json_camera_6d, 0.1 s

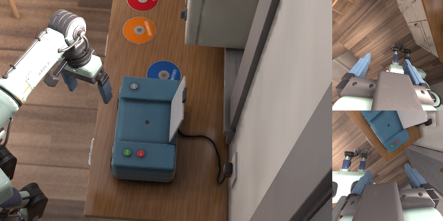R -191 -50 1389, 11 59 80, 88 31 -36, 94. L -535 -387 1581, -4 47 88, 66 67 -33, 94. Camera 2348, 4 -47 -88
{"right": {"position": [-0.191, -0.050, 1.389], "rotation": [0.459, -0.744, 0.486, 0.881, 0.311, -0.356], "gripper": 0.094}, "left": {"position": [-0.535, -0.387, 1.581], "rotation": [0.749, -0.571, 0.336, 0.662, 0.675, -0.327], "gripper": 0.094}}

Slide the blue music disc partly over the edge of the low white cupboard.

{"right": {"position": [-0.174, -0.073, 1.447], "rotation": [0.303, -0.777, 0.552, 0.931, 0.116, -0.347], "gripper": 0.094}, "left": {"position": [-0.535, -0.387, 1.581], "rotation": [0.749, -0.571, 0.336, 0.662, 0.674, -0.328], "gripper": 0.094}}
